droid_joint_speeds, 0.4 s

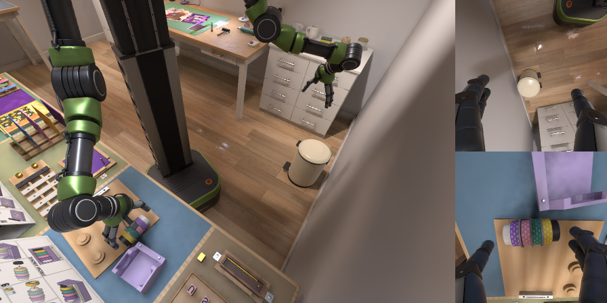R joints 25 21 53 27 -104 43, 497 -361 72, 0 0 -100, 37 -93 0, 122, tips 0 -70 145, 12 69 147, -12 69 147. L joints 41 33 51 -27 -113 -45, 443 593 169, 0 0 -100, -100 0 0, 126, tips 0 75 145, 12 -74 147, -12 -74 147. Torso joints 843. Base. Camera 882 -278 761, -51 40 -76, 59 81 3

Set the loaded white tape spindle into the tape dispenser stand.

[0.00, 0.04, -0.15, -0.01, 0.09, -0.05, 0.04, 0.000, 0.000, 0.000, 0.000, 0.000, 0.000, 0.000, 0.000, 0.000, 0.00, 0.00, 0.00, 0.00, 0.00, 0.00, 0.00, 0.000, 0.000, 0.000, 0.000, 0.000, 0.000, 0.000, 0.000, 0.000, 0.000, 0.000, 0.000, 0.000]
